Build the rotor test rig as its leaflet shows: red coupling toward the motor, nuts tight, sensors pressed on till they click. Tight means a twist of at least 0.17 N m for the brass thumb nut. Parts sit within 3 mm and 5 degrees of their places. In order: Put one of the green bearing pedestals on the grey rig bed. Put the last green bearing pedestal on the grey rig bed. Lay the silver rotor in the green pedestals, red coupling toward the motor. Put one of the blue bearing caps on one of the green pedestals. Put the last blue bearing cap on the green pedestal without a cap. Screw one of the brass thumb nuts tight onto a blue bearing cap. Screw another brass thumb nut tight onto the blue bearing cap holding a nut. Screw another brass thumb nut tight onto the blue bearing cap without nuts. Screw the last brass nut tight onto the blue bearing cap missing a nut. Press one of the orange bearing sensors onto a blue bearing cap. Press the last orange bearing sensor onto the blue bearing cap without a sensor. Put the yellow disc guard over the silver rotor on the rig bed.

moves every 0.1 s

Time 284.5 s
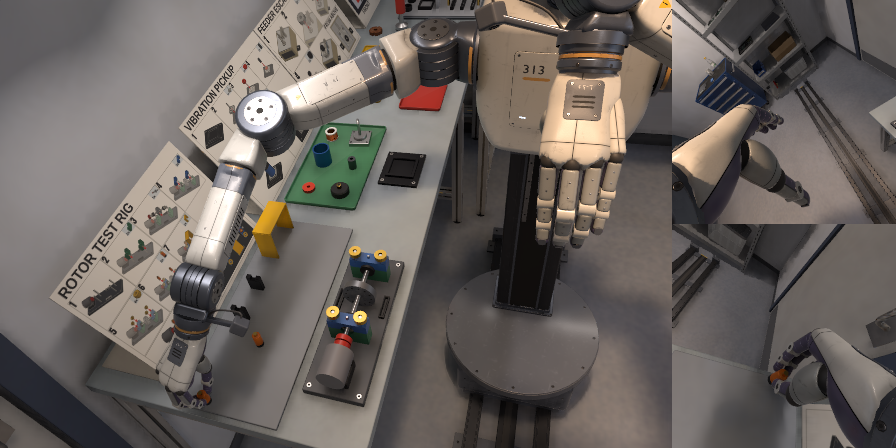C547 R399725362500600500447500415008t515535624i524558625m506558626r490540559l479540554e439650454 L538619359500600500530500595096t515512623i521394624m504394625r487393622l472396602e615613366

R544483520500495500500r500501497l500501498
R549484522500495500500
R551484522500495499500
R551486522501495499500i498492497r499501499l500501498
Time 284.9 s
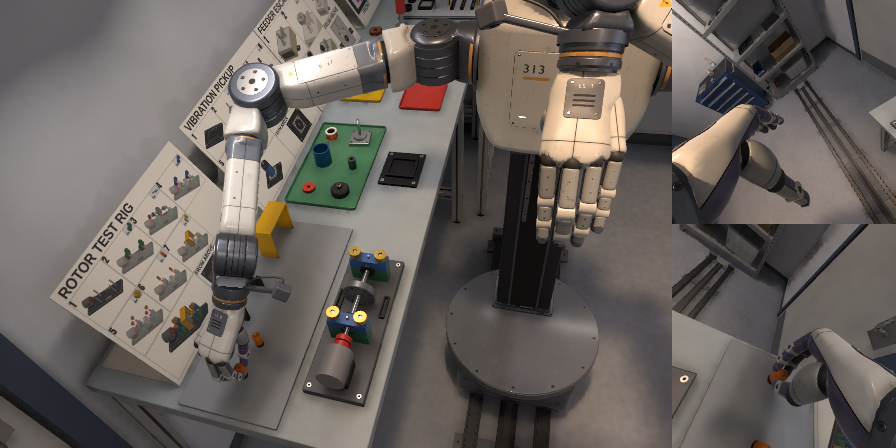C547 R418718370500600499453499412008t515535624i524557625m506558626r490541557l479541552e435645469 L538618359500600500530500595096t515512623i521394624m504394625r487393622l472396602e615613366

R551485522501494499500e497492528
R551485522501494499500e498493525
R551484522500494499500r500501499e499495523
R552486523500494499500e500497521
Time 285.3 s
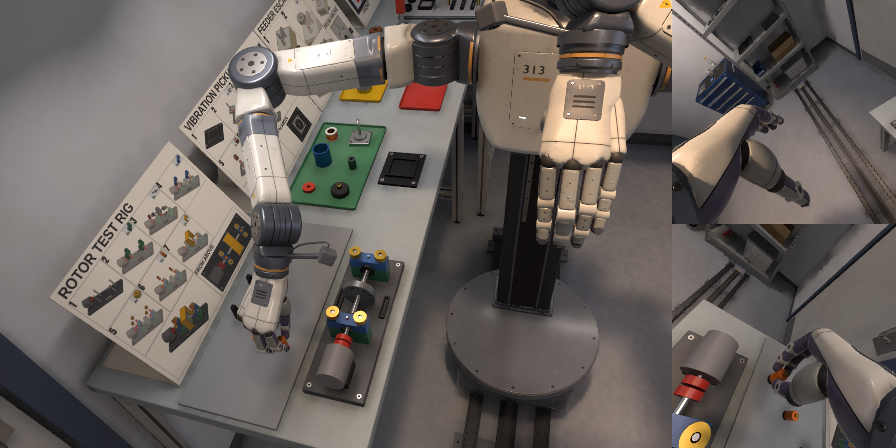C547 R439712379500600499460499408008t515535624i524557625m506558626r490542556l478542551e434642480 L538619359500600500530500595096t515512623i521394624m504394625r487393622l472396602e615613366

R551485522501494499500
R551485522501494500500
R548486521501495500500
R544488519500495499500
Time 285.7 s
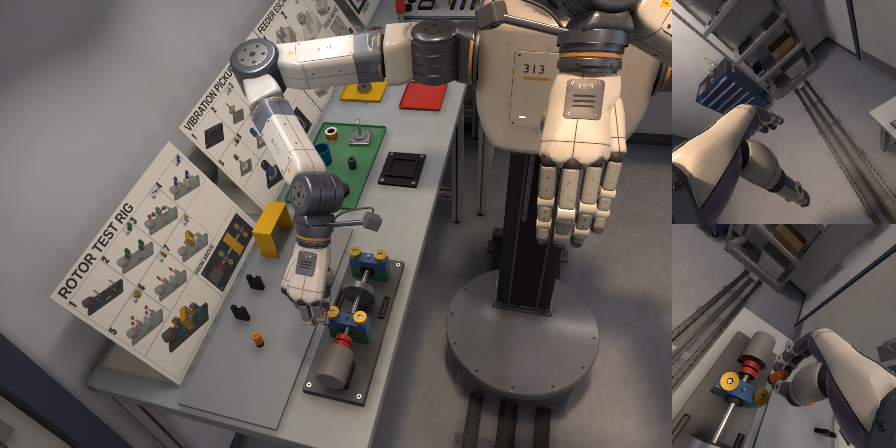C547 R458706388499600500467500406008t515535624i524557625m506558626r490543556l478542551e434641486 L538618359500600500530500595096t515512623i521394624m504394625r487393622l472396602e615613366

R534494515500496499500
R518506509
R507511503
hold
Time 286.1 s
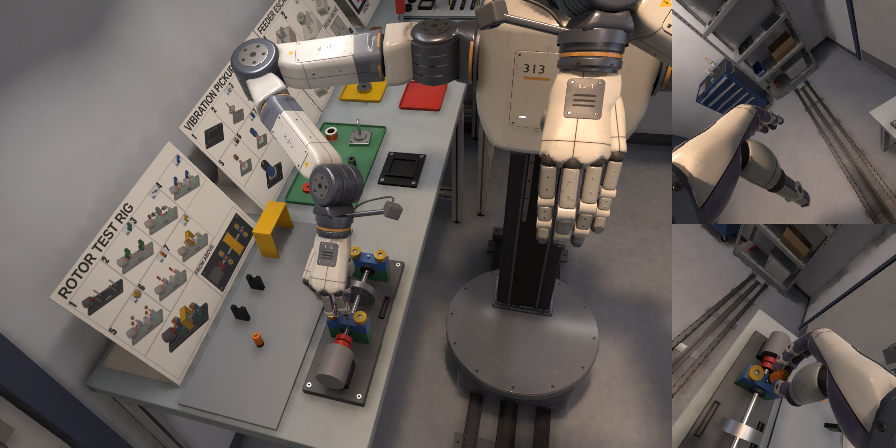C547 R466708391500600500469500405008t515535624i524557625m506558626r490543556l478542551e435642487 L538618359500600500530500595096t515512623i521394624m504394625r487393622l472396602e615613366

R500502499
hold
hold
hold
